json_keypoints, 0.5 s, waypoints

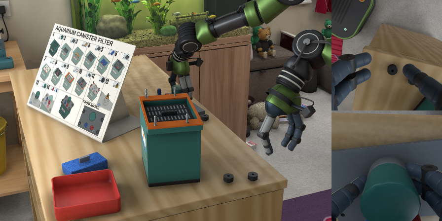R 623 -432 35, -1 1 -100, -45 89 1, 45, tips 0 -30 144, 12 31 146, -12 33 146. L 403 93 121, 1 0 -100, 87 50 1, 40, tips 0 30 146, 12 -28 146, -12 -28 147. Base. Camera 666 1128 672, 0 -92 -40, -100 0 -2
{"right": {"points": [624.1, -432.6, 155.3, 637.7, -460.7, 35.0, 608.7, -403.1, 35.6], "thumb": [0.0, -29.6, 144.1], "index": [11.5, 30.9, 145.8], "middle": [-11.5, 33.1, 146.2]}, "left": {"points": [401.9, 93.1, 241.0, 428.7, 107.9, 121.2, 376.6, 78.1, 120.9], "thumb": [0.0, 29.5, 145.8], "index": [11.5, -27.6, 146.5], "middle": [-11.5, -27.6, 146.6]}, "base": [0.0, 0.0, 0.000]}

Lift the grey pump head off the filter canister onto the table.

{"right": {"points": [622.3, -430.5, 152.6, 631.1, -452.7, 32.4, 608.5, -408.2, 32.9], "thumb": [0.0, 12.5, 123.0], "index": [11.5, -4.6, 132.0], "middle": [-11.5, -6.2, 131.3]}, "left": {"points": [402.0, 93.5, 241.0, 429.1, 108.3, 121.1, 376.4, 78.1, 120.9], "thumb": [0.0, 29.9, 145.6], "index": [11.5, -28.4, 146.5], "middle": [-11.5, -27.4, 145.6]}, "base": [0.0, -0.1, 0.000]}
